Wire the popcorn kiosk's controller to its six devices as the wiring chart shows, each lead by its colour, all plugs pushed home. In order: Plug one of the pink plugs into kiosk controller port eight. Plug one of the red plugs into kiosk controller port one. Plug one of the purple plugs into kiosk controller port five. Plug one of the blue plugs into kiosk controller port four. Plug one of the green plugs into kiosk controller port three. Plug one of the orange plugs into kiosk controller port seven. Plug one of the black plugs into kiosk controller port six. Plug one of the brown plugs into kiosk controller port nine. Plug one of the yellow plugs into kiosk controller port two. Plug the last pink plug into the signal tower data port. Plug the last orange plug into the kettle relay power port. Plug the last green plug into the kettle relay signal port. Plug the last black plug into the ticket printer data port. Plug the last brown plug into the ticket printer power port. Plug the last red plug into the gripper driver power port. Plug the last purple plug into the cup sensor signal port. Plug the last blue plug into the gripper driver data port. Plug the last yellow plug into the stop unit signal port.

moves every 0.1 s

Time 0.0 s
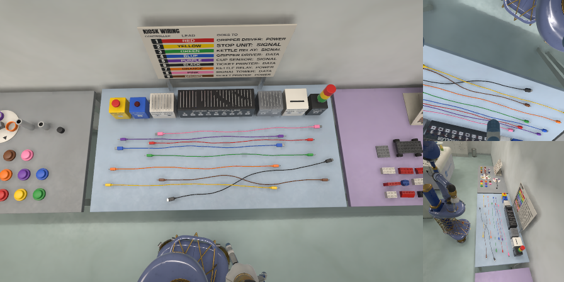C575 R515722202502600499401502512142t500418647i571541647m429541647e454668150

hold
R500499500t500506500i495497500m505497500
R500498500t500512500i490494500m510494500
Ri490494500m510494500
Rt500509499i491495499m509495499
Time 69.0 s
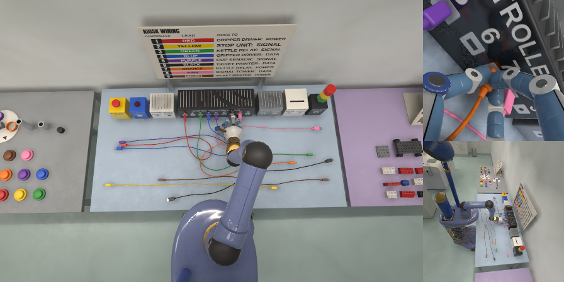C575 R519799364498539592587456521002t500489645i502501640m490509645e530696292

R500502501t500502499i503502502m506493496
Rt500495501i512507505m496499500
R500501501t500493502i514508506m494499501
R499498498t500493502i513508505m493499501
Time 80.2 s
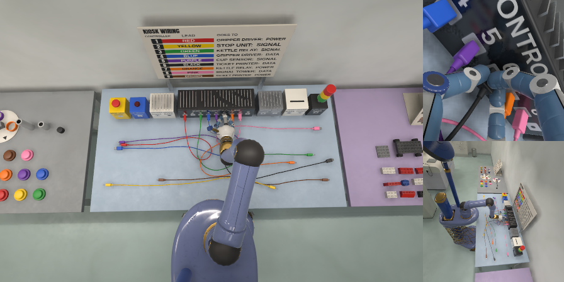C575 R509799364493542591587459526005t500487645i502501639m489512645e523694293

R500502501t500498500i510507506m500496499
R500502501t500493501i514509507m495499501
R500501500t500493501i515509506m494499501
R500499498t500494501i509505503m493499501
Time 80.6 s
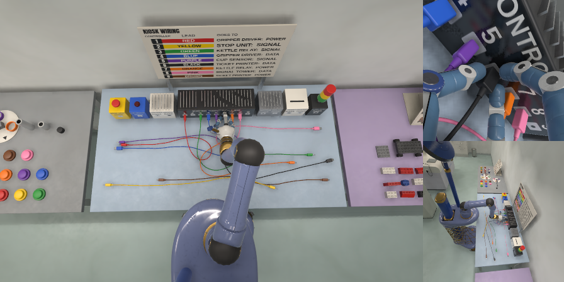C575 R509799364493542591587458526020t500481646i515509646m487512646e523694293

R500491492t500495501i504502501m493498501
R498484484500498500500t500494501i503502500m490499501
R492483476500491500500t500495500i504502500m491500501
R485486472500483499500t500498500i503502500m497502500
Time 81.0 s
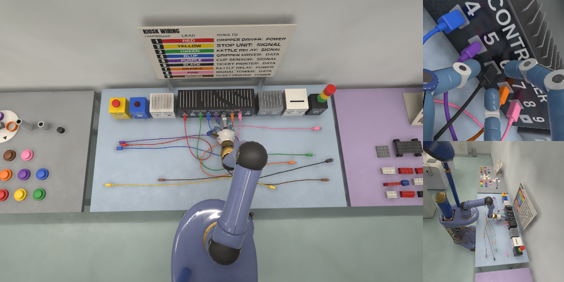C575 R507794357488542590586458531031t500476647i519511646m478510647e525688289

R481491472499477498500m501502500
R478495473499474498500t500501500
R478498473499473498500
R478498473498473498500
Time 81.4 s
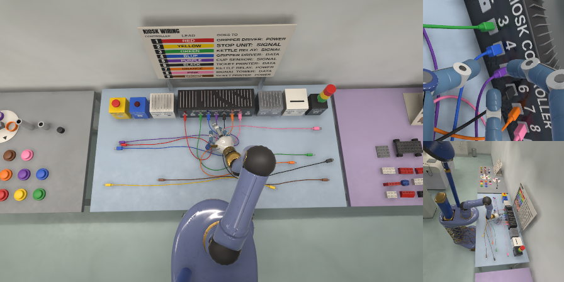C575 R496791343455544578565456562032t500476647i520512646m479512647e529684285

R477498472498473498500e504493494
R475499471498472498500e501494496
R474499470498472498500e499495497
R473499468498472497500
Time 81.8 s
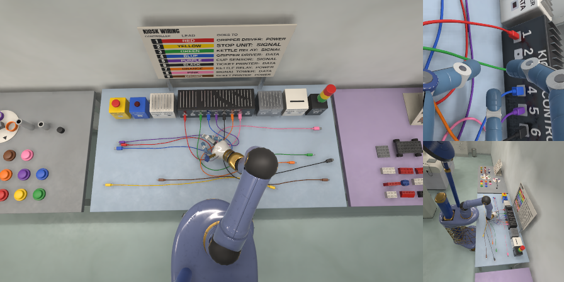C575 R484790330431548554534456583032t500476647i521512646m479512647e530681283

R469501465498473497500
R466502462498473497500
R463504458498474497500
R460505454498476496500
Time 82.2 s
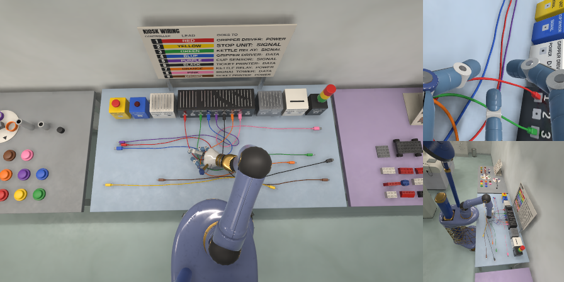C575 R469792311419553524499457590032t500476647i521512646m479512647e525679283

R458507453499479496500
R457509453499482496500
R458510454498484496500
R460511457499486496500
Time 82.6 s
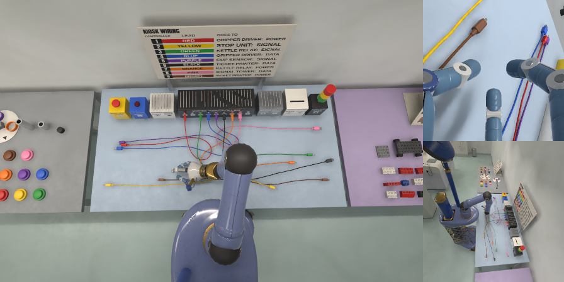C575 R450796290418558503474459587032t500476647i521512646m479512647e515679286

R467518469499490497500
R476524483499494499500
R487517493
hold
